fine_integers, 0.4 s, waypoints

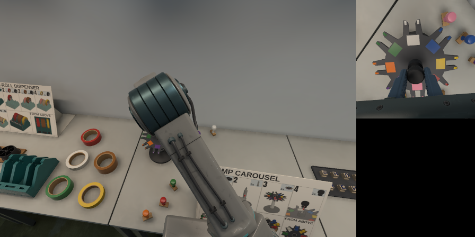R 521 313 181, 0 0 -100, 71 -71 0, 30. Base. Camera 4 160 812, 70 8 -71, 12 -99 0
52125,31260,18130,28994,12053,-15,3023,0,0,0

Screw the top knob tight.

52000,31388,18010,30451,7630,2,4323,5,0,-1
